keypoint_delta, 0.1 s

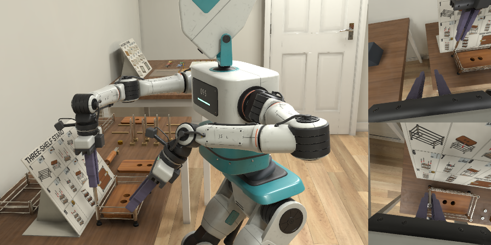R -310 573 1187, 1 100 0, 11 0 99, 11. L -163 556 1012, -64 77 7, 10 0 99, 32. Base. Camera 729, -1 31 95, 100 4 0

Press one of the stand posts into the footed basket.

R500504500501500511499500489 L500500500 B500500500
